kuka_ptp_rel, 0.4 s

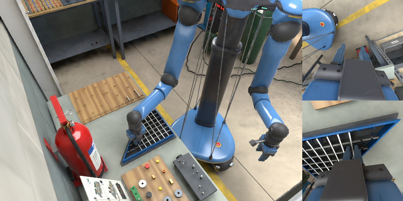R joints 16 20 76 0 -96 -66, 542 -346 42, 1 0 -100, 77 -64 0, 13. L joints 14 0 109 0 -109 90, 419 301 77, 0 0 -100, 97 24 0, 46. Torso joints 677. Base. Camera 1119 -38 1154, -61 -23 -76, -34 94 -2

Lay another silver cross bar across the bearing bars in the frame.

R: PTP_REL {A1 0.27, A2 -0.69, A3 3.15, A4 0.00, A5 -2.44, A6 -0.26}
R: GRIP(12.9)
L: PTP_REL {A1 0.03, A2 -0.04, A3 0.06, A4 0.01, A5 0.00, A6 -0.03}
